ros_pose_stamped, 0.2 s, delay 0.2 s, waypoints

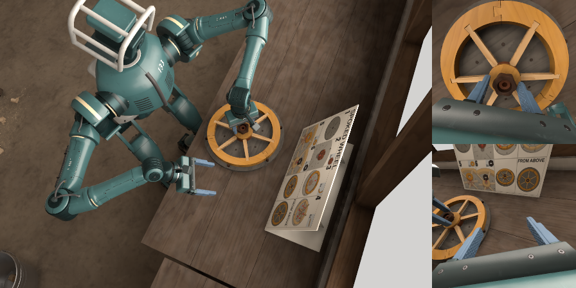R 488 -109 935, 55 55 -62, 71 -71 0, 91. L 421 133 865, 0 0 -100, -47 -88 0, 56. Base. Camera 889 -318 2081, -37 25 -90, 74 66 -12
right_pose: {position: {x: 0.4881, y: -0.1088, z: 0.9348}, orientation: {x: -0.832, y: -0.345, z: -0.402, w: 0.167}}
right_gripper: {position: 0.0912}
left_pose: {position: {x: 0.4209, y: 0.1330, z: 0.8653}, orientation: {x: -0.970, y: 0.244, z: -0.001, w: 0.002}}
left_gripper: {position: 0.0564}
base: {forward: 0.0000, left: 0.0000, turn_left: 0.000}

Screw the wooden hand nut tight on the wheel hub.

right_pose: {position: {x: 0.4883, y: -0.1087, z: 0.9346}, orientation: {x: -0.832, y: -0.345, z: -0.402, w: 0.167}}
left_pose: {position: {x: 0.4204, y: 0.1331, z: 0.8659}, orientation: {x: -1.000, y: 0.011, z: 0.000, w: 0.002}}
base: {forward: 0.0002, left: -0.0002, turn_left: 0.000}
